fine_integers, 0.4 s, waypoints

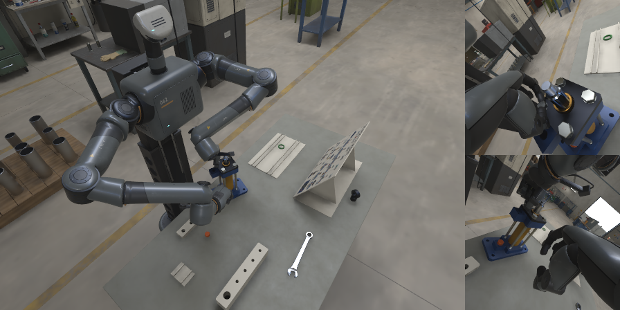R 435 -124 975, -7 27 -96, -22 94 28, 11, tips 17 27 107, 26 66 109, 6 44 75, -13 40 66. L 277 22 982, -1 5 -100, 70 -72 -4, 0, tips 18 -35 105, 25 -56 107, 6 -45 64, -14 -43 56. Base. Camera 884 -540 1839, -48 53 -70, 78 63 -6
43451,-12367,97486,3518,-30531,-4322,1125,1739,2718,10735,2569,6585,10883,560,4401,7505,-1309,4003,6641,27740,2168,98227,-28691,-11669,-184,0,1790,-3482,10544,2483,-5637,10742,560,-4503,6362,-1353,-4250,5620,0,0,0

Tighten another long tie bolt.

43529,-12322,97447,3516,-30521,-4317,1109,1745,2710,10736,2632,6611,10836,560,4428,7481,-1329,3993,6609,28057,2235,98312,-29002,-11002,-37,0,1923,-4745,10051,2380,-4291,10089,560,-4511,6364,-1336,-4207,5626,-5,0,1
